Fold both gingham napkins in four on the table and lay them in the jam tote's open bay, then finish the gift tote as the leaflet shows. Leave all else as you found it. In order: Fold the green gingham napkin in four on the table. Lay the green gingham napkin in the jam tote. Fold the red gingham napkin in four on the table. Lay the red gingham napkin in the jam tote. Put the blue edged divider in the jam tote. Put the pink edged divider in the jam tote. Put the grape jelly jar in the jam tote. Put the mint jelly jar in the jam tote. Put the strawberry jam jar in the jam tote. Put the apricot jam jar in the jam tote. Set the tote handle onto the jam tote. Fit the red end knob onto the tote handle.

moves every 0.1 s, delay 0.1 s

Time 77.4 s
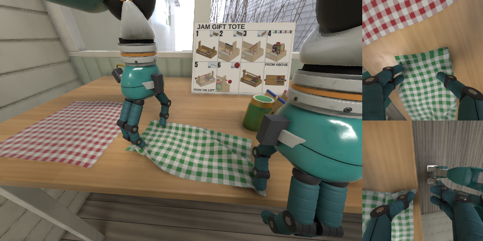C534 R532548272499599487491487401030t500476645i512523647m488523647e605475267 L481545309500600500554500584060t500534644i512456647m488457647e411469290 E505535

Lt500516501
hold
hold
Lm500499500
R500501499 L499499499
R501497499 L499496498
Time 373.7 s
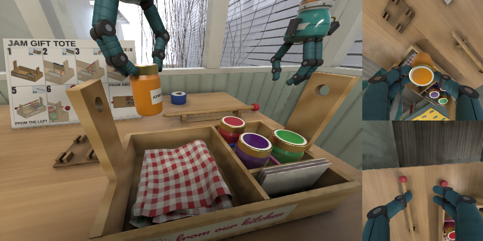C530 R579517343500600500515500401040t500471645i512528647m488528647e615456278 L488505310509599492565500576043t500530645i512470647m488470646e418461275 E490530

L542498507
L541499507
L542499504
L543500501
L543500500
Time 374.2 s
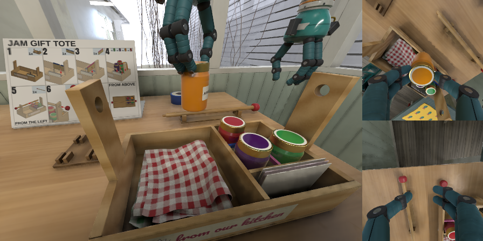C530 R579517343500600500515500401040t500471645i512528647m488528647e615456278 L511505313509599492565500576043t500530645i512470647m488470646e440459279 E490530

L543500499
L543500497
L543501496
L541502497
L539503498
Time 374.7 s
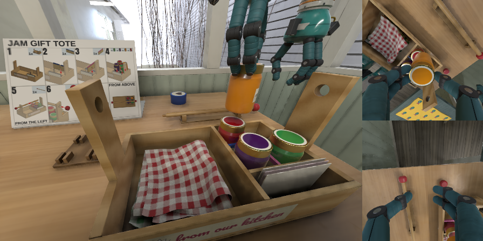C530 R579517343500600500515500401040t500471645i512528647m488528647e615456278 L535505311509599492565500576043t500530645i512470647m488470646e464458277 E490530

L532510499
L523518500
L511520500
L503516500
L500509500
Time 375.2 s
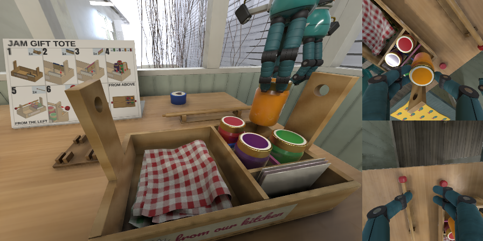C530 R579517343500600500515500401040t500471645i512528647m488528647e615456278 L547513311509599492565500576043t500530645i512470647m488470646e481460272 E490530

hold
hold
hold
hold
L500502500
L500504500
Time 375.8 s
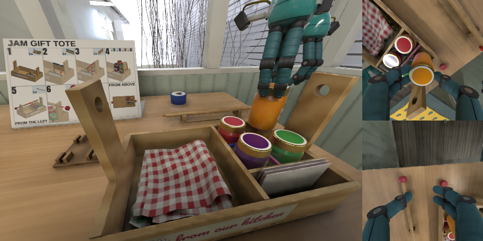C530 R579517343500600500515500401040t500471645i512528647m488528647e615456278 L547515311510599492565500576043t500530645i512470647m488470646e481462272 E490530

L500505499
L500505499
L499505500
L500505500
L500505500
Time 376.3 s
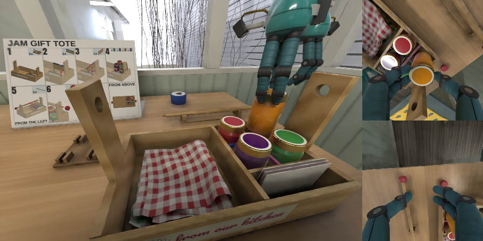C530 R579517343500600500515500401040t500471645i512528647m488528647e615456278 L547518310510599492565500576043t500530645i512470647m488470646e480463272 E490530

L500504500
L499504500
L499505500
L499505500
L500505500
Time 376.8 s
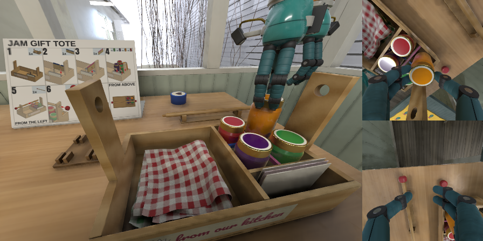C530 R579517343500600500515500401040t500471645i512528647m488528647e615456278 L547521310510599492565500576043t500530645i512470647m488470646e480465272 E490530

L500505500
L500504499
L500504499
L500505500
L501506500i500518495
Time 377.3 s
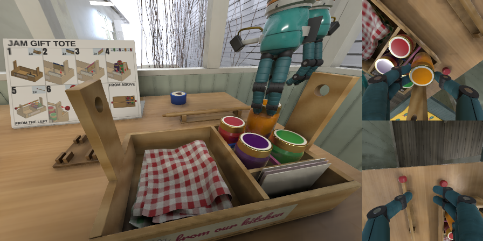C530 R579517343500600500515500401040t500471645i512528647m488528647e615456278 L547524310510599492565500576043t500530645i512470647m488470646e480467273 E490530

L501505500
L500505499
L500505499
L500505500
L500505500
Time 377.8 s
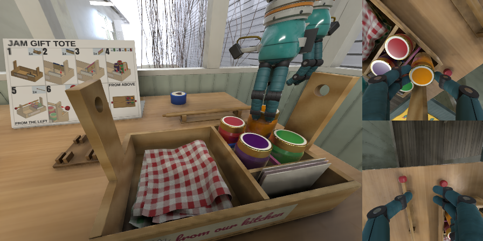C530 R579517343500600500515500401040t500471645i512528647m488528647e615456278 L547527310510599492565500576043t500530645i512470647m488470646e480468272 E490530

L500505500
L500505500
L500504501
L500504501
L500505500
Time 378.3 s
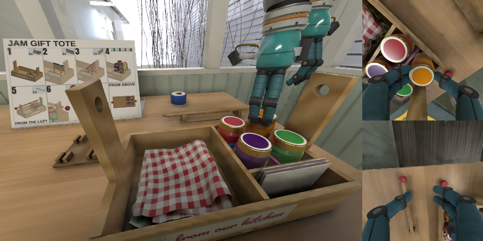C530 R579517343500600500515500401040t500471645i512528647m488528647e615456278 L547530310510599492565500576043t500530645i512470647m488470646e480470272 E490530

L500505499
L500505500
L499505500
L499505499
L500499500
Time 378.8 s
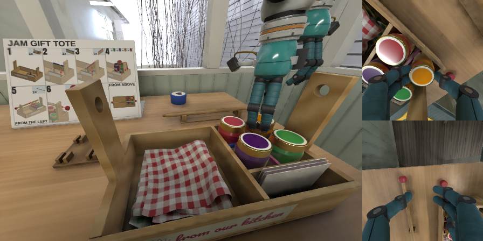C530 R579517343500600500515500401040t500471645i512528647m488528647e615456278 L547533310510599492565499576043t500530645i512470647m488471646e480472272 E490530

hold
hold
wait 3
Lt500479494m500516496
Lt500490498i500509498m500508498
Lt500501500i500500501m500499500
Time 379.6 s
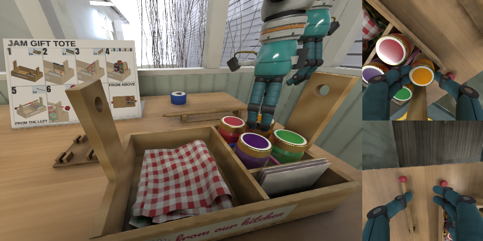C530 R579517343500600500515500401040t500471645i512528647m488528647e615456278 L547533310510599492565500576043t500531645i512470646m488471646e480472272 E490530

Lt500501500i500498500m500498500
L499500500t500502500i500497500m500497500
hold
hold
hold
Lt500500499
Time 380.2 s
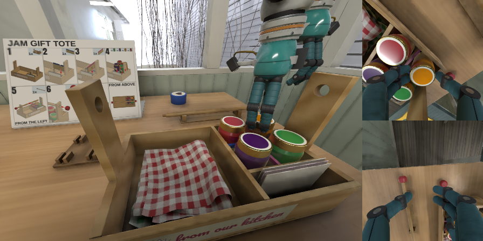C530 R579517343500600500515500401040t500471645i512528647m488528647e615456278 L547533310510599492565500576050t500535645i512467647m488467646e480472272 E490530

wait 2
L500499500
L500497500t500499500
L500493500
L500487500
L500483500
L499482500
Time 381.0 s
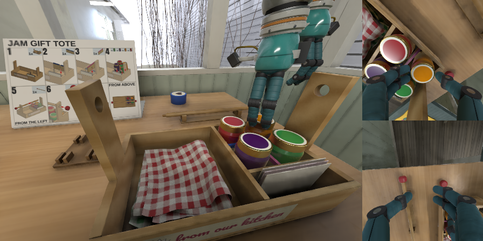C530 R579517343500600500515500401040t500471645i512528647m488528647e615456278 L547530310510599492565500576050t500534645i512467647m488467646e480470272 E490530

L497482500t500501501m500499500
L494482501
L492483502
L493487502
L495491502
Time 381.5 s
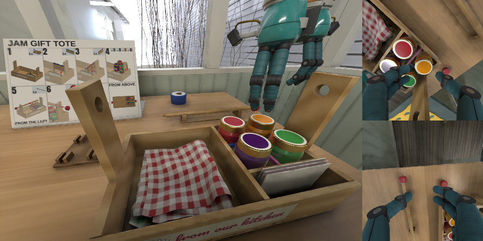C530 R579517343500600500515500401040t500471645i512528647m488528647e615456278 L545520311510599492565500576051t500535646i512467647m488467646e477465274 E490530

hold
L499499500
hold
hold
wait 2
L493497501500501500500
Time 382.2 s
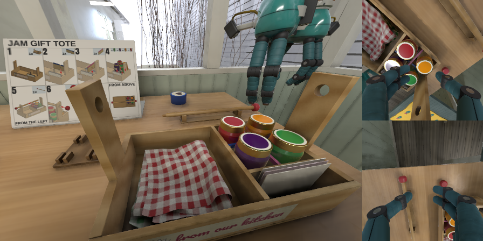C530 R579517343500600500515500401040t500471645i512528647m488528647e615456278 L543518311510599492565500576051t500535646i512467647m488467646e476463274 E490530

R499499501 L484494502501502499500
R497500501 L475492503502504498500
R495501502 L468491503502505497500
R493501502 L462489503502506496500
R491501502 L459488503502507496500
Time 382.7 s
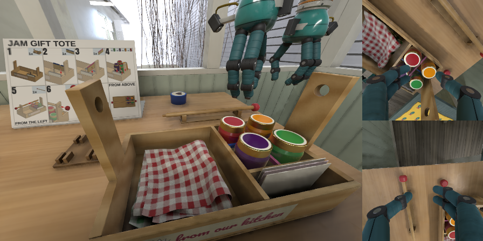C530 R578517344500600500515500401040t500471645i512528647m488528647e614456278 L534515312512599494569496572051t500535646i512467647m488467646e462462278 E490530

R489501502 L459488501502508496500
R488501503 L459488499502508496500
R487501503 L459488497502507496500
R485502503 L459487494503507496500i500499500m500499500
R482503503 L458486492504508496500
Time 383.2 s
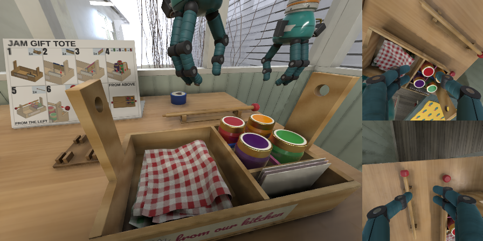C530 R572518345500600500515500401040t500471645i512528647m488528647e611456281 L511508313519598497577486562051t500535646i512467647m488467646e435462279 E490530

R478504504 L458486491504509495500
R474505505500499500500 L458486491505509495500
R471506506 L458486491505508495500t500501500i500499500
R470506506501499500500 L458486491504508495500
R471506505 L458487490504508495500
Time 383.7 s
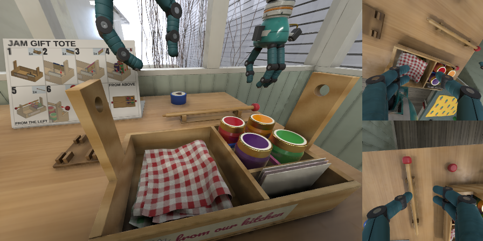C530 R559520348500600500516500401040t500471645i512528647m488528647e603459287 L488500309529596503584473547052t500535646i512466647m488466646e409462271 E490530

R473506503500499500500 L459489489505508495500
R474506502 L459492488505508495500m500499500
R476507501 L459495487504506494500
R476508501 L459496487503505493500
R477508501 L459496485503504493500
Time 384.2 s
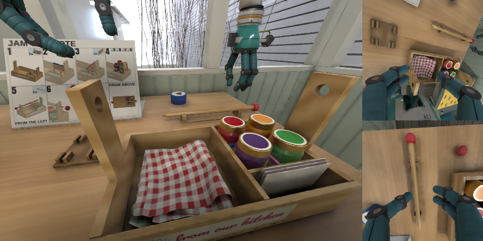C530 R545523350500600500517500402040t500471645i512528647m488528647e593461292 L466495303539592507586461532053t500536646i512465647m488465646e387464255 E490530

R477507501 L459495483504504493500t500501500i500499500
R477507501 L459496482504504493500
R477506501 L460497482503504493500
R478506501 L459497482503504492500
R479506501 L459497482503504492500t500501500m500499500
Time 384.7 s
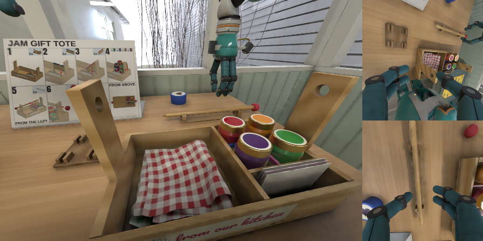C530 R532527351500600500517500402040t500471645i512528647m488528647e583464296 L443492294552585509582447523054t500536646i512465647m488465646e371466231 E490530

R482507501 L459499482503504493500
R484506501 L460500483503504493500
R487506500 L459500484503504493500
R489506500 L458500484503503493500i500499500m500499500
R491507500 L458500484502502492500
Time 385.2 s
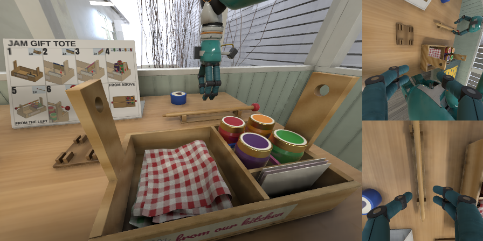C530 R522531351500600500517500402040t500471645i512528647m488528647e574466298 L421491285564576510575435513055t500537646i512465647m488465646e365462208 E490530

R492508500 L458500484502501491500
R493508501 L458501484502500491500
R492507501 L459501484501500491500t500501500i500499500
R493507501 L460501484501501491500
R495507500 L459500484501501492500
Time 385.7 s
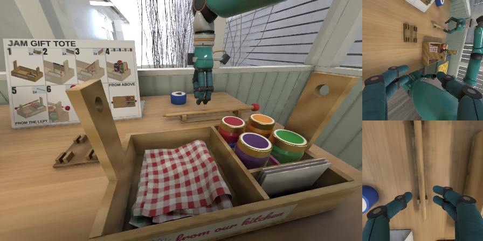C530 R518535351500600500517500402040t500471645i512528647m488528647e570468298 L398491276576563512563423510056t500537646i512464647m488464646e366454196 E490530

R496507500 L463500485501500493500
R498506500 L468501487501500493500
R499505500 L475502490501501494500
R499503500 L483502493500501496500
R500502500 L492501497
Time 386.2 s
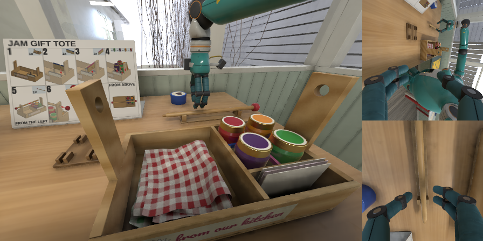C530 R516538352500600500517500402040t500471645i512528647m488528647e568470298 L379491269585552513551414507057t500538646i512464647m488464646e365459196 E490530

L498500499
L500500500500500500500
hold
hold
hold
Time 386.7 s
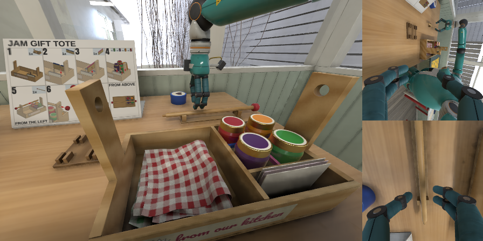C530 R516539351500600500517500402040t500471645i512528647m488528647e568470298 L377491268585550513550414508057t500538646i512464647m488464646e364461196 E490530

R500502500i500499500m500499500 L501500500
R500504500i500499500m500499500
R500507500t500504499i500497499m500497499
R500510500t500502500i500498500m500498500
R499511500t500504499i500497499m500497499
